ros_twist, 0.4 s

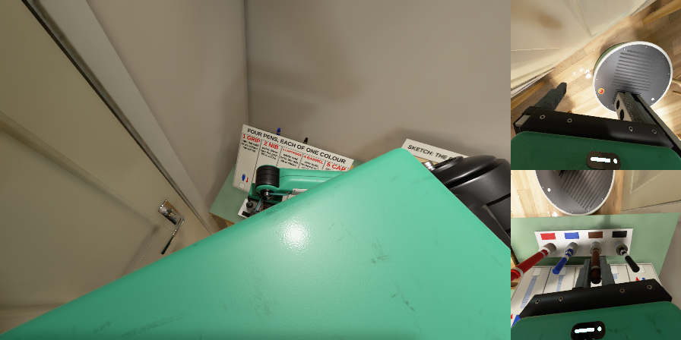R 347 -184 920, 0 0 -100, 65 76 0, 17. L 130 289 706, 0 0 -100, 0 -100 0, 110. Base. Head -26 60. Camera 111 -29 1675, 45 -22 -87, -43 -90 0

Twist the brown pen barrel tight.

right_twist: {linear: {x: 0.002, y: 0.000, z: 0.000}, angular: {x: 0.01, y: 0.00, z: -1.00}}
right_gripper: {position: 0.000}
left_twist: {linear: {x: 0.000, y: 0.000, z: 0.000}, angular: {x: 0.00, y: 0.00, z: 0.00}}
left_gripper: {position: 0.110}
cmd_vel: {linear: {x: 0.000, y: 0.000}, angular: {z: 0.000}}
head: {pan: 0.00, tilt: 0.00}
